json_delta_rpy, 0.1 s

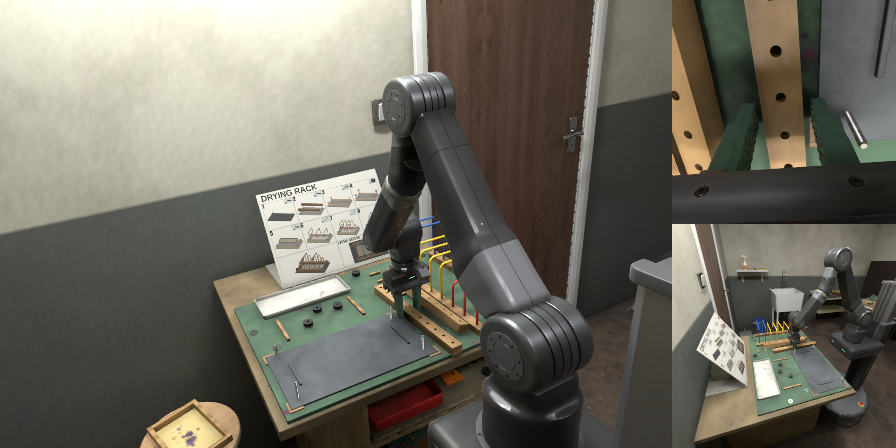R 519 -62 28, 0 -2 -100, -4 100 -2, 40. Base. Camera -362 469 690, 86 -35 -37, -41 -91 -10

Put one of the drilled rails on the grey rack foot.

{"arm": {"grip": 0.01}}
